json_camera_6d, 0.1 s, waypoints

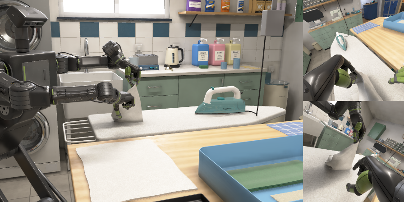R -125 47 1374, 10 76 64, 47 -60 65, 30, tips 15 15 124, 15 78 126, 6 44 74, -10 40 66, -21 39 60. L -87 -75 1502, 7 99 -13, -97 4 -22, 0, tips 12 -42 122, 19 -51 123, 7 -45 63, -10 -43 56, -22 -42 51. Camera 462, 1 -97 -24
{"right": {"position": [-0.125, 0.047, 1.374], "rotation": [-0.876, -0.233, 0.421, 0.470, -0.601, 0.646], "gripper": 0.030, "thumb": [0.015, 0.015, 0.124], "index": [0.015, 0.078, 0.126], "middle": [0.006, 0.044, 0.074], "ring": [-0.010, 0.040, 0.066], "little": [-0.021, 0.039, 0.060]}, "left": {"position": [-0.087, -0.075, 1.502], "rotation": [0.214, -0.138, -0.967, -0.974, 0.039, -0.221], "gripper": 0.000, "thumb": [0.012, -0.042, 0.122], "index": [0.019, -0.051, 0.123], "middle": [0.007, -0.045, 0.063], "ring": [-0.010, -0.043, 0.056], "little": [-0.022, -0.042, 0.051]}}

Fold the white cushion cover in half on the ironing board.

{"right": {"position": [-0.118, 0.038, 1.364], "rotation": [-0.752, -0.405, 0.520, 0.656, -0.539, 0.528], "gripper": 0.030, "thumb": [0.015, 0.016, 0.124], "index": [0.015, 0.078, 0.125], "middle": [0.006, 0.044, 0.073], "ring": [-0.010, 0.040, 0.066], "little": [-0.021, 0.039, 0.060]}, "left": {"position": [-0.084, -0.107, 1.498], "rotation": [0.137, -0.149, -0.979, -0.982, 0.107, -0.153], "gripper": 0.000, "thumb": [0.018, -0.055, 0.117], "index": [0.020, -0.039, 0.117], "middle": [0.007, -0.045, 0.063], "ring": [-0.010, -0.043, 0.056], "little": [-0.022, -0.042, 0.051]}}
